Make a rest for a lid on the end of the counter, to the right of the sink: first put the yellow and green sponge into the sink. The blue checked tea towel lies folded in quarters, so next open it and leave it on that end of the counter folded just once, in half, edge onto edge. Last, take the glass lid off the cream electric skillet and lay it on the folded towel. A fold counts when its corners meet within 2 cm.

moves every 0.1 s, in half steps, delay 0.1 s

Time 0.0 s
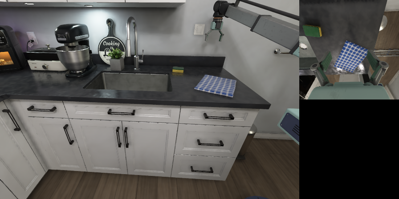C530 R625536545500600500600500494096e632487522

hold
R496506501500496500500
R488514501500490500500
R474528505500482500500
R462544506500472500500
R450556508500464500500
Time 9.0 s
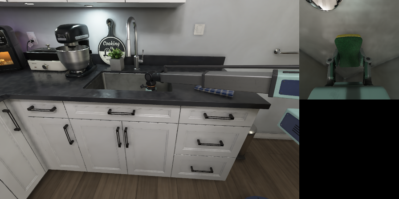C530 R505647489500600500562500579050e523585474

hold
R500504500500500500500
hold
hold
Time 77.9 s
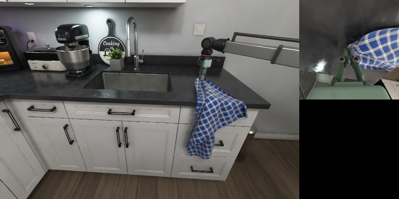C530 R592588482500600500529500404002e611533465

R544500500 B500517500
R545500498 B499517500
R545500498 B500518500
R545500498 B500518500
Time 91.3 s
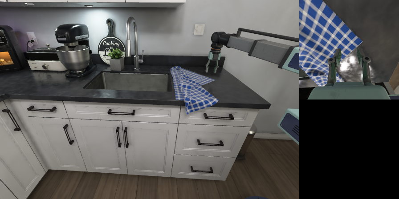C530 R616582504500600500599500484046e626528482

R507548504
R509560504500498500500
R507560502
R504554501
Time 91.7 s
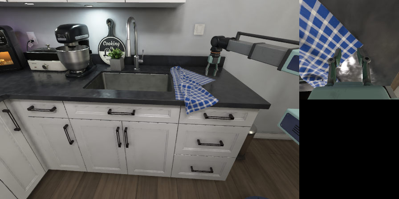C530 R617590505500600500599500484046e627533482

R502542499
R500534500500500500485
R494522502
R486510502500500500470
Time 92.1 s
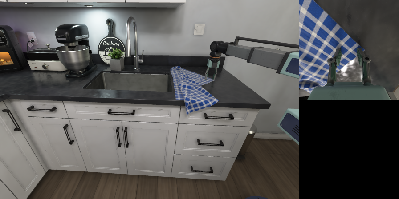C530 R618597505500600500599500485045e628540482

R478504504
R474506505500500500490
R474508505500500500492
R476508505500500500493
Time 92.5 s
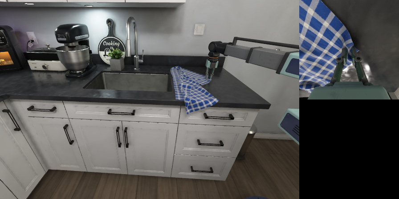C530 R615597505500600500599500485010e625541483

hold
R488504503501500502495
R495490504
R498468507501498502500
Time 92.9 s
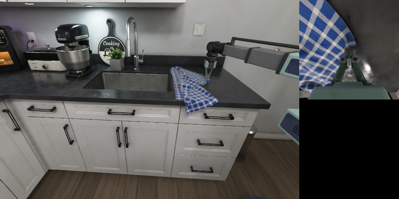C530 R612597506500600500599500485000e623541483

R503436512500496500500
R509410516500494500500
R513398525502492499500
R516394535504488499500
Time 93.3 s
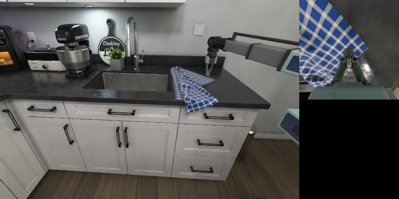C530 R613587508500600501599500487000e623534484

R521394544504486499500
R522398550504484499500
R526404557506480500500
R529410565508476500500
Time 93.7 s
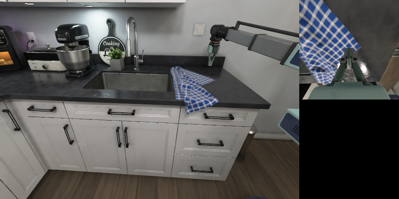C530 R616570515500600503600500495000e625519490

R533416572508474500500
R537424579508470500500
R542440584509466502500
R549456586511464503500
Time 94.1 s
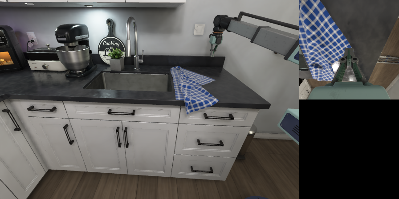C530 R621557526499600507599500510000e629507498

R558478588513460503500
R564496588513458503500
R568516585511458503500
R568534580512462505500
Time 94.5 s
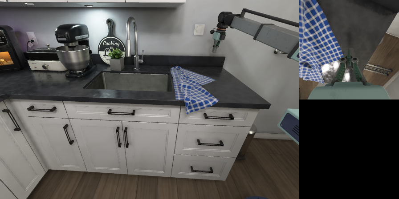C530 R631553540495599513595500532000e639502508

R567552575510464506500
R566562571510466506500
R562570566509470504500
R557580561507472504500
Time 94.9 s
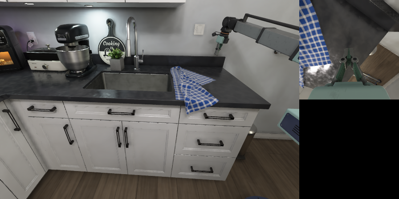C530 R642561553489598517586501551000e651509518

R551588554507476504500
R545594550505478505500
R539598541505482503500
R530600533504486501500
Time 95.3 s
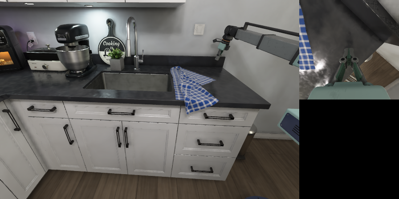C530 R650575562484597519578501562000e661521526

R523588523502490501500
R517570516
R508544508
hold
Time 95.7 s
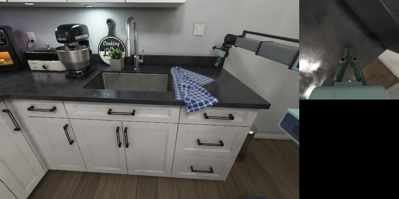C530 R654589566483597519575500567000e666534530

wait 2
R500500500
hold
R496498493500502500510
R488496480498508499506
R473490458495518497510
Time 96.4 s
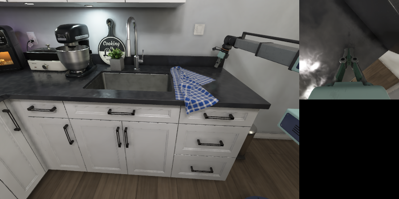C530 R654591566483597519575500566000e667537530

R460486432491530496500
R448482413489540497506
R441480400486546496500
R437478395486548496522
